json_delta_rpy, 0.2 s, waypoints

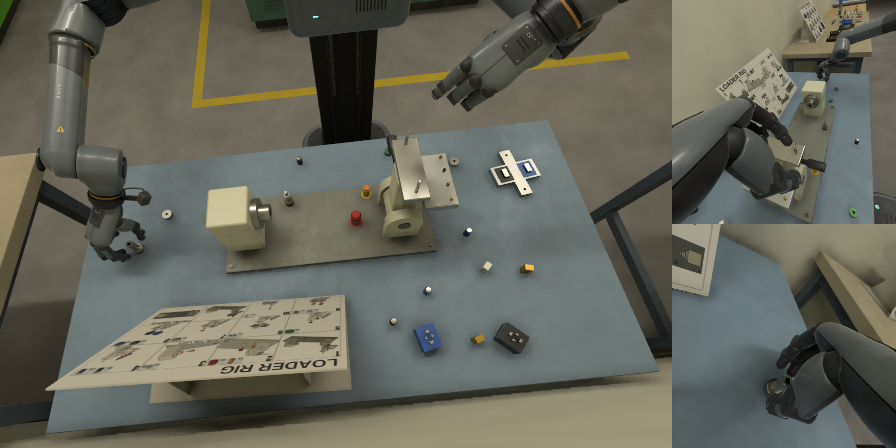R 539 -575 37, 0 0 -100, 77 -64 0, 36, tips 17 20 124, 26 73 125, 6 72 125, -13 41 67. L 459 131 343, -32 -27 -91, -64 77 0, 19, tips 17 -22 123, 26 -71 125, 6 -44 75, -13 -40 67. Base. Camera 852 -72 752, -40 -1 -92, 9 99 -5

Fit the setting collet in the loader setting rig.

{"right": {"position": {"x": -0.3, "y": 0.0, "z": -0.3}, "rotation": {"roll": -0.1, "pitch": -0.2, "yaw": 0.1}, "grip": 0.38, "thumb": {"thumb_x": 0.1, "thumb_y": -0.5, "thumb_z": 0.0}, "index": {"index_x": 0.2, "index_y": 0.5, "index_z": 0.0}, "middle": {"middle_x": 0.0, "middle_y": 0.6, "middle_z": -0.1}, "ring": {"ring_x": -0.1, "ring_y": -0.1, "ring_z": -0.3}}, "left": {"position": {"x": 0.1, "y": 0.2, "z": -0.3}, "rotation": {"roll": 0.5, "pitch": -0.4, "yaw": -0.4}, "grip": 0.20, "thumb": {"thumb_x": 0.0, "thumb_y": 0.1, "thumb_z": 0.0}, "index": {"index_x": 0.3, "index_y": 0.1, "index_z": 0.0}, "middle": {"middle_x": 0.0, "middle_y": 0.2, "middle_z": -0.5}, "ring": {"ring_x": -0.2, "ring_y": 0.4, "ring_z": -0.7}}, "base": {"forward": -0.1, "left": 0.0, "turn_left": 0.0}}
